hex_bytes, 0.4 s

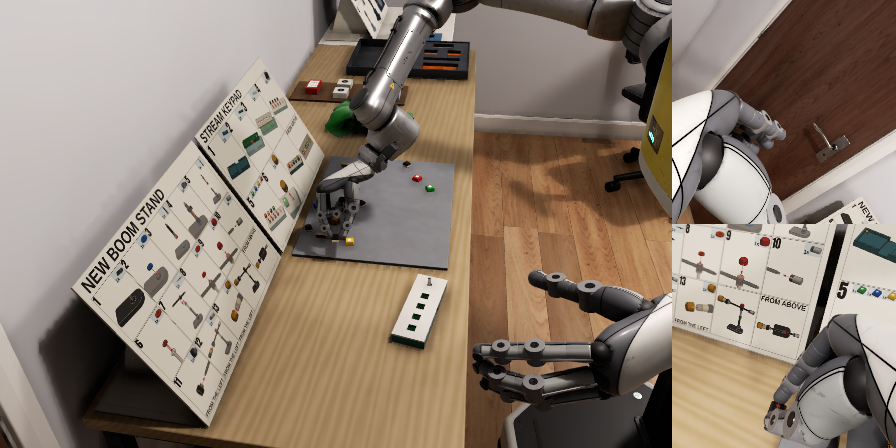R -24 719 988, -6 86 -50, -99 0 12, 1, tips 17 39 135, 17 64 136, 7 47 74, -11 45 66. L 155 406 420, -79 20 58, 57 -10 82, 104, tips 9 10 133, 25 -112 135, 6 -113 135, -11 -113 131. Base. Camera 794, -2 58 82, 100 3 0

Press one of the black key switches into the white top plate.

B435209467439B190BFFF800800800800800800800800800800800800800800800800800800000800800800800800800800800800800800800800800800
